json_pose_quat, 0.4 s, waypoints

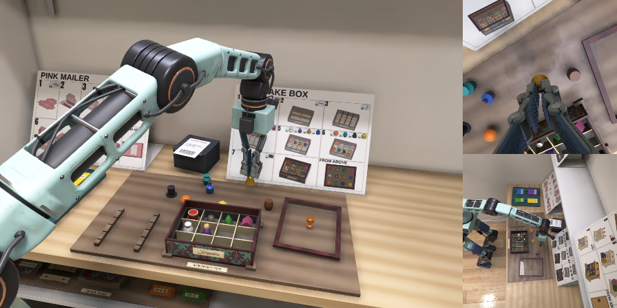R 691 -134 114, 0 0 -100, -8 -100 0, 6. Base. Camera -121 -385 626, 82 31 -48, 36 -93 2
{"arm": {"position": [0.691, -0.134, 0.114], "rotation": [0.001, 0.999, -0.042, -0.001], "gripper": 0.006}, "base": [0.000, 0.000, 0.000]}

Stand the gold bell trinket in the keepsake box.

{"arm": {"position": [0.538, -0.134, 0.124], "rotation": [0.000, 0.999, -0.041, -0.001], "gripper": 0.000}}
